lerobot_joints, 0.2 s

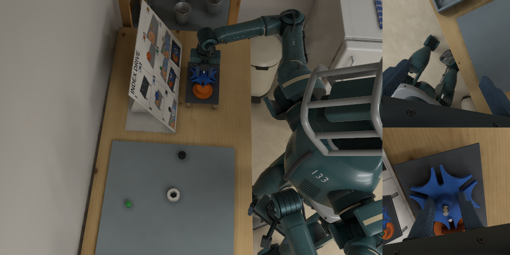R joints 106 122 -110 115 -101 87 -72, 204 -551 83, 0 0 -100, -92 40 0, 36. L joints 115 41 -83 132 -60 94 -57, 273 117 289, 0 0 -100, 50 -87 0, 110. Torso joints 432. Base. Camera 606 316 1460, -18 -42 -89, -94 34 3
{"right_j1.pos": 105.7, "right_j2.pos": 122.0, "right_j3.pos": -110.5, "right_j4.pos": 114.6, "right_j5.pos": -100.7, "right_j6.pos": 87.3, "right_j7.pos": -72.3, "right_grip.pos": 33, "left_j1.pos": 115.3, "left_j2.pos": 40.8, "left_j3.pos": -83.0, "left_j4.pos": 131.7, "left_j5.pos": -59.9, "left_j6.pos": 94.0, "left_j7.pos": -56.7, "left_grip.pos": 100, "t1.pos": 431.7, "forward.pos": 0.0, "left.pos": 0.0, "turn_left.pos": 0.0}

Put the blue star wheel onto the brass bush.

{"right_j1.pos": 105.7, "right_j2.pos": 122.0, "right_j3.pos": -110.3, "right_j4.pos": 114.6, "right_j5.pos": -100.5, "right_j6.pos": 87.5, "right_j7.pos": -72.2, "right_grip.pos": 33, "left_j1.pos": 115.3, "left_j2.pos": 40.8, "left_j3.pos": -83.0, "left_j4.pos": 131.6, "left_j5.pos": -59.9, "left_j6.pos": 94.0, "left_j7.pos": -56.7, "left_grip.pos": 100, "t1.pos": 431.7, "forward.pos": 0.0, "left.pos": 0.0, "turn_left.pos": 0.0}
